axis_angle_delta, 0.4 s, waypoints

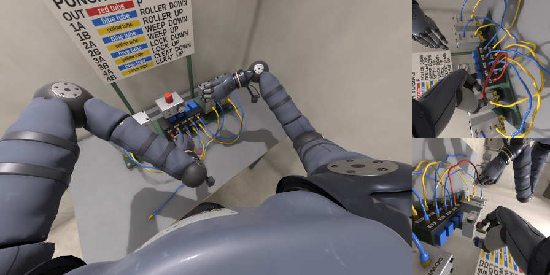R 564 -159 289, 68 53 -50, -61 79 0, 12, tips 15 28 124, 15 66 125, 7 44 75, -10 40 66, -21 39 60. L 402 21 197, 48 60 -64, -78 63 0, 2, tips 15 -33 124, 16 -56 125, 7 -45 63, -10 -43 56, -22 -41 51. Base. Camera 116 -21 699, 50 -16 -85, -30 -95 0

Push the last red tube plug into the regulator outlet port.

right position: 0.0 0.0 0.1; rotation: -0.24 0.10 -0.97 0.8; gripper: 1.2; thumb: 0.1 0.0 0.0; index: 0.0 0.0 0.0; middle: 0.0 0.0 0.0; ring: 0.0 0.0 0.0; little: 0.0 0.0 0.0
left position: 3.1 -1.3 1.0; rotation: -0.02 -0.01 -1.00 10.2; gripper: 0.0; thumb: 0.3 -1.4 -0.4; index: 0.2 1.3 -0.5; middle: 0.0 0.0 0.0; ring: -0.1 0.0 0.0; little: 0.1 0.1 0.1
base: 0.0 0.0 0.0
